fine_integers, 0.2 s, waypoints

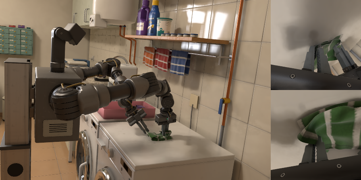R 656 44 870, 13 17 -98, -99 -2 -14, 5. L 552 77 877, 56 -35 -75, 81 2 59, 8. Base. Camera -50 -1242 1375, 36 92 -18, 93 -35 8
65615,4429,87008,-20998,20353,394,528,55186,7677,87662,18075,16407,2462,802,0,0,0

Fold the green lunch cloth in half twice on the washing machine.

65635,4412,86895,-21024,20375,433,706,55014,7971,88031,18050,16374,2546,1957,16,0,-9
